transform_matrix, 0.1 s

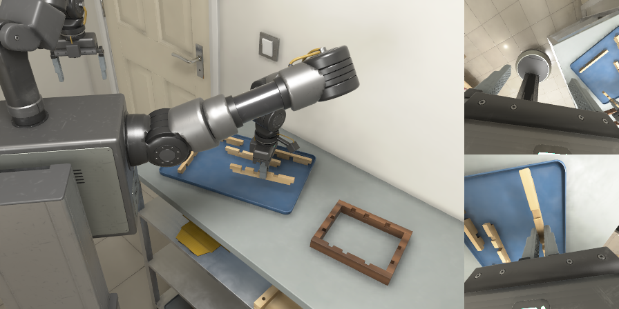R 254 -530 88, 0 0 -100, -89 45 0, 11. L 457 -21 340, 0 0 -100, 0 -100 0, 110. Base. Camera -700 -297 938, 77 -11 -62, -13 -99 1
right matrix: -0.446 -0.895 0.003 0.254 -0.895 0.446 -0.001 -0.530 0.000 -0.003 -1.000 0.088; gripper: 0.011
left matrix: 1.000 0.001 -0.002 0.457 0.001 -1.000 0.000 -0.021 -0.002 0.000 -1.000 0.340; gripper: 0.110
base: 0.000 0.000 0.000

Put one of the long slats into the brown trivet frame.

right matrix: -0.485 -0.874 0.002 0.225 -0.874 0.485 0.000 -0.562 -0.001 -0.002 -1.000 0.092; gripper: 0.000
left matrix: 1.000 0.001 0.000 0.457 0.001 -1.000 0.001 -0.022 0.000 -0.001 -1.000 0.340
